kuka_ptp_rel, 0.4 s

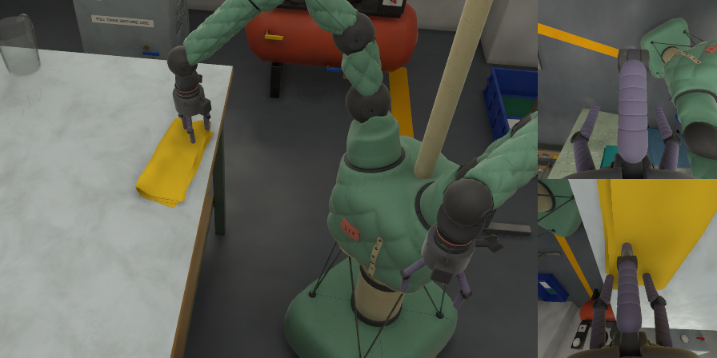R joints 38 5 19 96 -22 53 -99, 364 -501 853, -8 2 -100, 96 -27 -8, 57. L joints 3 -8 3 112 -21 73 4, 369 301 1046, 0 0 -100, 0 -100 0, 102. Torso joints 95. Camera 1048 569 2027, -46 -50 -73, -77 64 4

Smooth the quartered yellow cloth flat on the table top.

R: PTP_REL {A1 -0.38, A2 -0.49, A3 -0.42, A4 -0.10, A5 0.23, A6 1.06, A7 -0.08}
